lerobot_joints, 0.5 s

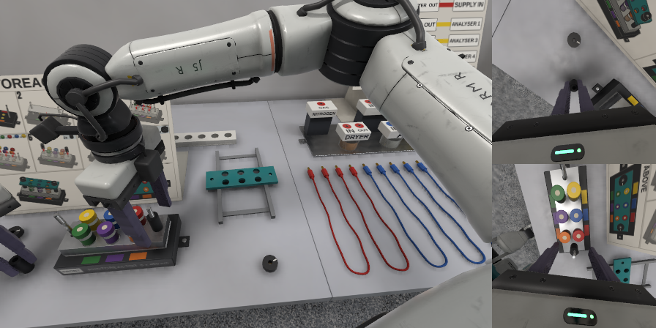R joints 106 9 -101 88 -73 82 22, 435 17 89, 0 0 -100, 82 -57 0, 75. L joints 95 50 -99 95 -87 85 -105, 492 266 30, 1 0 -100, 50 -86 0, 18. Torso joints 253. Base. Head -25 43. Camera 146 -35 448, 67 -31 -68, -42 -91 0
{"right_j1.pos": 106.5, "right_j2.pos": 8.8, "right_j3.pos": -101.0, "right_j4.pos": 88.1, "right_j5.pos": -73.1, "right_j6.pos": 82.4, "right_j7.pos": 21.7, "right_grip.pos": 59, "left_j1.pos": 95.1, "left_j2.pos": 49.5, "left_j3.pos": -98.6, "left_j4.pos": 95.1, "left_j5.pos": -87.3, "left_j6.pos": 84.7, "left_j7.pos": -104.5, "left_grip.pos": 14, "t1.pos": 252.9, "forward.pos": 0.0, "left.pos": 0.0, "turn_left.pos": 0.0, "pan.pos": -24.9, "tilt.pos": 42.6}

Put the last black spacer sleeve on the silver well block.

{"right_j1.pos": 111.1, "right_j2.pos": 18.9, "right_j3.pos": -98.8, "right_j4.pos": 89.5, "right_j5.pos": -70.0, "right_j6.pos": 88.5, "right_j7.pos": 9.2, "right_grip.pos": 59, "left_j1.pos": 105.6, "left_j2.pos": 43.4, "left_j3.pos": -94.1, "left_j4.pos": 91.8, "left_j5.pos": -78.7, "left_j6.pos": 96.1, "left_j7.pos": -89.8, "left_grip.pos": 0, "t1.pos": 253.6, "forward.pos": 0.0, "left.pos": 0.0, "turn_left.pos": 0.0, "pan.pos": -24.9, "tilt.pos": 42.6}
